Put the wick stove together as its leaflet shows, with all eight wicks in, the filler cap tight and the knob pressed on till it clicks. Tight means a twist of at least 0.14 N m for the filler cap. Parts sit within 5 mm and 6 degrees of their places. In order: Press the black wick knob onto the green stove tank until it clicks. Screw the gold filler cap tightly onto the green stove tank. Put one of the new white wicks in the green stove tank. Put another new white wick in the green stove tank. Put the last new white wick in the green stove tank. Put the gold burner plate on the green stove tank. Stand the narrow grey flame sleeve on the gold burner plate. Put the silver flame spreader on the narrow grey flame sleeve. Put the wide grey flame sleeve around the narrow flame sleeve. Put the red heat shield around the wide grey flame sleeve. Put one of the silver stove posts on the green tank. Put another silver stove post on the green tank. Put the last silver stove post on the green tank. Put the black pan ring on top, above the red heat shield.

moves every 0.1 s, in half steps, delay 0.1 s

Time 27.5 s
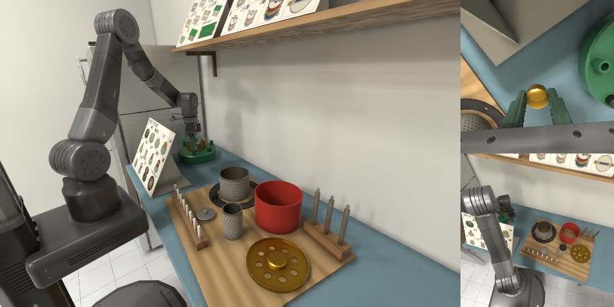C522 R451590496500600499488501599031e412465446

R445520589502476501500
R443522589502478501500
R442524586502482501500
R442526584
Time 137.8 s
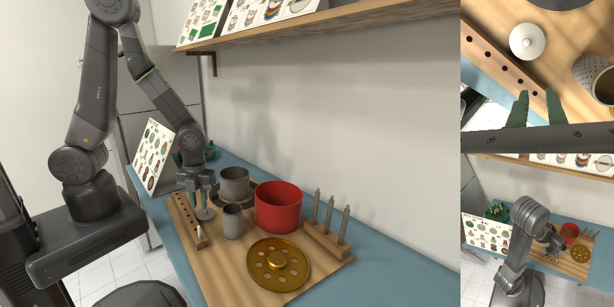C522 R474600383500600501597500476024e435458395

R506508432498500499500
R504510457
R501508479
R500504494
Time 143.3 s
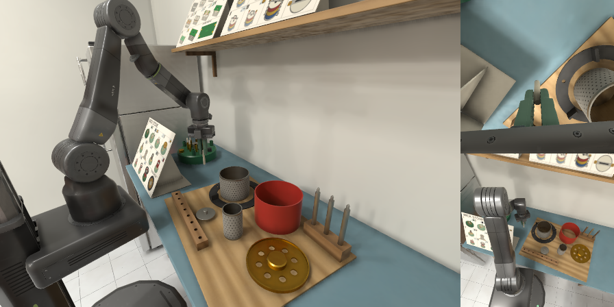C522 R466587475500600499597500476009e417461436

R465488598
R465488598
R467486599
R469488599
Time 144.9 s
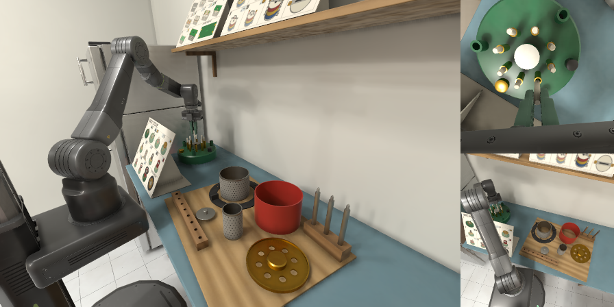C522 R447583537500600500597500476009e410479465

hold
R500498494
R501498492
hold
hold
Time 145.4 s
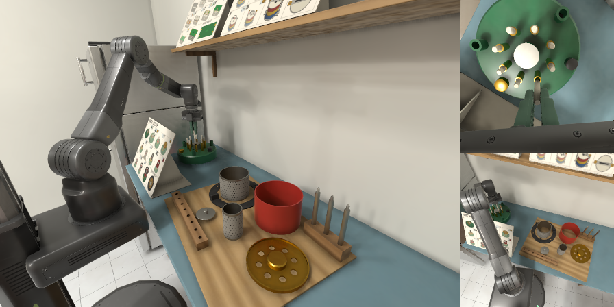C522 R447583537500600500597500476009e410479465

R501498498
hold
R501504498
R501514498
R499518497
R499516497
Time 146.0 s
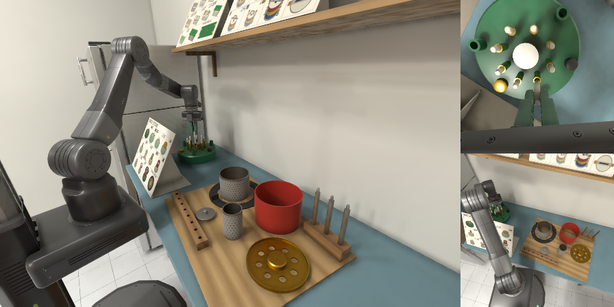C522 R447585537500600500597500476009e410480466

R501522498
R501534498
R501538496
R499536496
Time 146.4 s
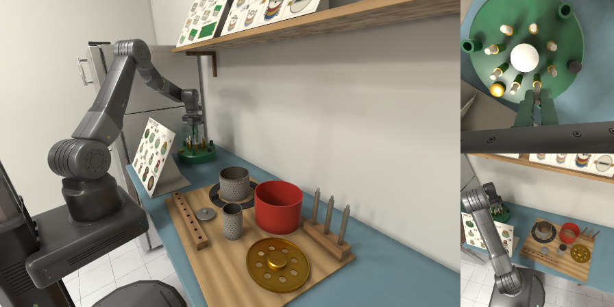C522 R447592537500600500597500476009e411483469

R499528496
R499520497
R501508498
R501500498503500499500
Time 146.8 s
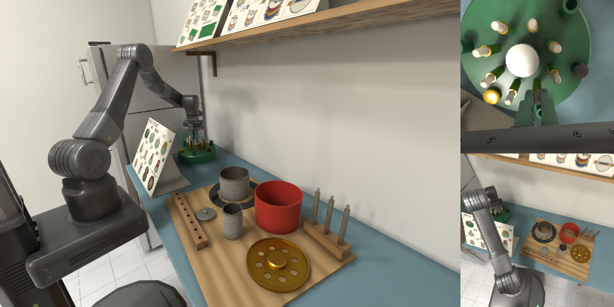C522 R447598537500600500597500476009e411485470

hold
hold
R499498497500500500511
hold
hold
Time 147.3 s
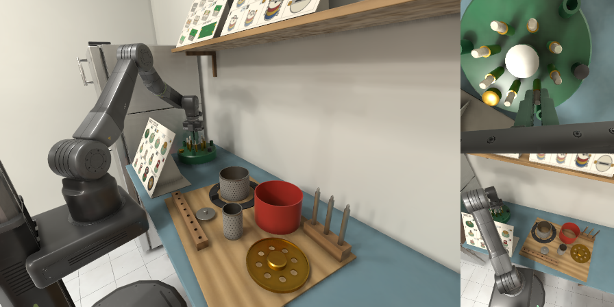C522 R447598537500600501597500476009e411485470

hold
hold
hold
hold
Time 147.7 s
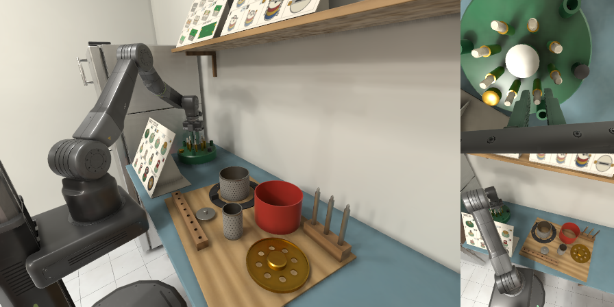C522 R447598537500600500597500476020e411485470

R501484498
R501466496
R506460489
R510466476
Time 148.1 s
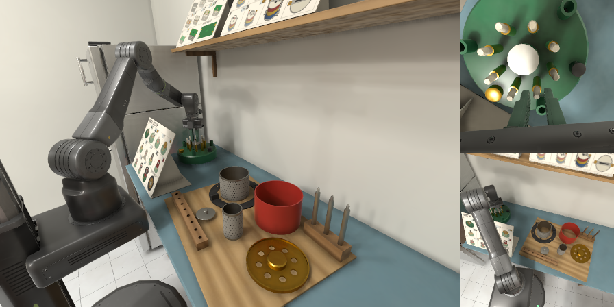C522 R448592536500600501597500476020e411482468

R523474451
R535480425
R545486410
R549490403
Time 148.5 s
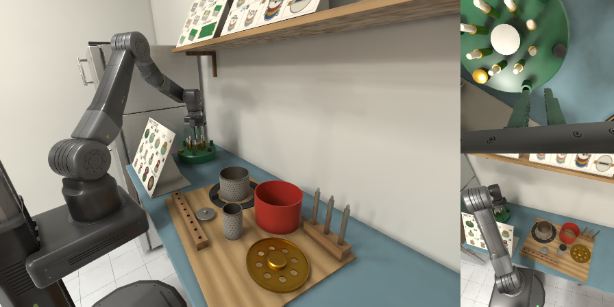C522 R453588524500600501597500476020e413476461

R549492398
R549492398
R547494398498502499500
R547496398
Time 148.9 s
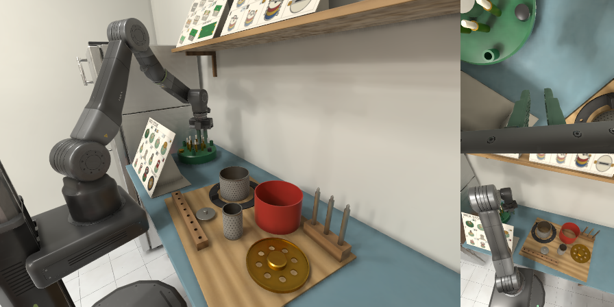C522 R464587503500600501597500476020e417469450

R547496398
R545496397
R543496396
R543498396
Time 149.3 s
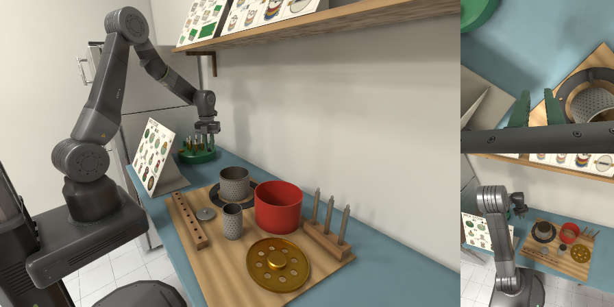C522 R476586477500600500597500475020e423463436

R540498398500502500500
R539498397
R539498395
R539498395
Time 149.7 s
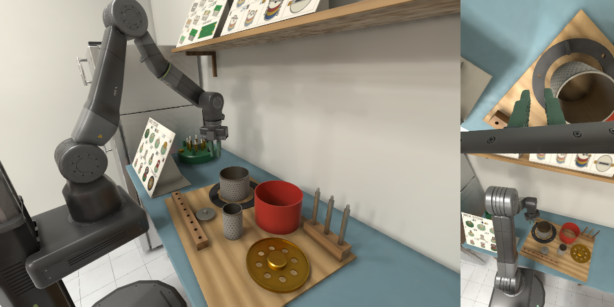C522 R484586457500600501597501474020e427461428

R537496394
R537498396498502499500
R537498396
R539496397
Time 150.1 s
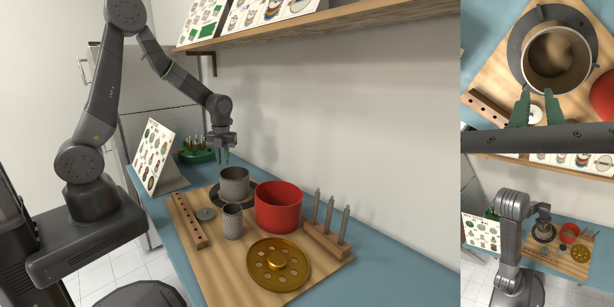C522 R493586435500600501596501473020e431460418

R539498395
R541500396
R540504398498502499500
R542508400
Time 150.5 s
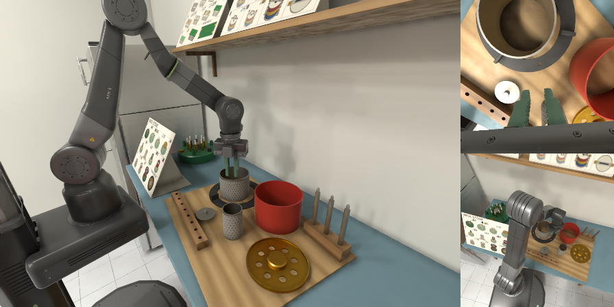C522 R502586412500600501596501473020e437460409

R544514401
R544520401
R543528403
R542534406
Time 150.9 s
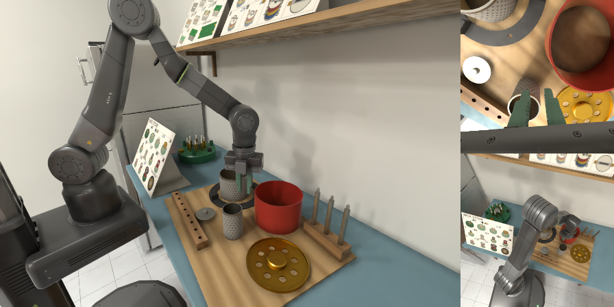C522 R511590390500600501596501473020e446464399

R542542411499502497500
R544548413
R543552415
R540556418
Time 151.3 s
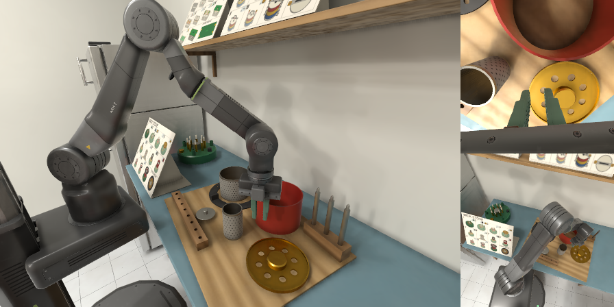C522 R521600370500600501596500472020e458473390

R536556430
R529552444
R518542464
R509530480
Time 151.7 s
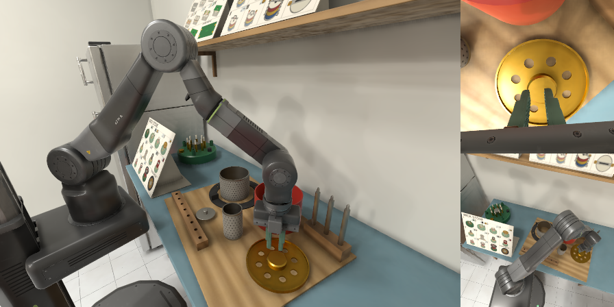C522 R529613355500600500596500472020e471486379

R503514492
R499504497500502500500
hold
R497498501500500500500
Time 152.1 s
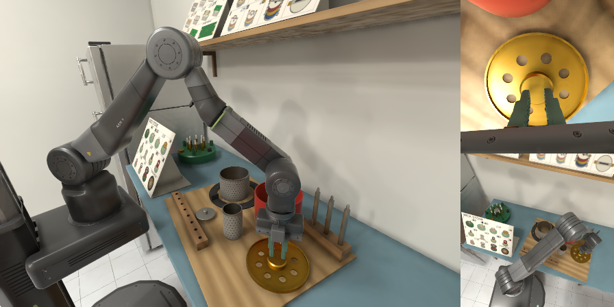C522 R530615354500600500596500471020e472488379

R497498501500500500540
R498498499500500500540
R498498499500500500540
R497498501500500500540
R497498501500500500540
R498498499500500500540
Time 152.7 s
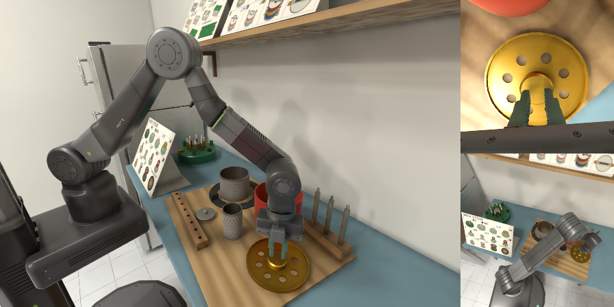C522 R530615354500600500596500471020e472488379

R498498499500500500540
R497498501501500498520
hold
hold
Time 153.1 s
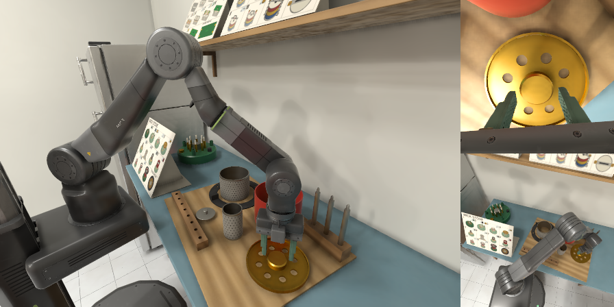C522 R530615354500600501596500471060e472488379

hold
hold
R498500499
R497510501
R497522503
